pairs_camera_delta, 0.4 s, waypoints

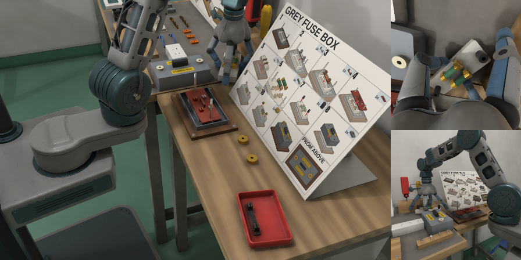R 112 -211 1167, 0 76 65, 98 13 -15, 50, tips 0 -34 157, 110 0 149, 0 35 157, -110 0 149. Base. Camera 633, 0 -76 -65

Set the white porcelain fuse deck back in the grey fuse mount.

position x=-12 y=-24 z=-58 rotation rx=+0.2 ry=-0.2 rz=-0.4 grip=-15 thumb thumb_x=+0 thumb_y=+17 thumb_z=-7 index index_x=-11 index_y=+0 index_z=+6 middle middle_x=+0 middle_y=-26 middle_z=-12 ring ring_x=+11 ring_y=+0 ring_z=+7 | base forward=+0 left=+0 turn_left=+0.0
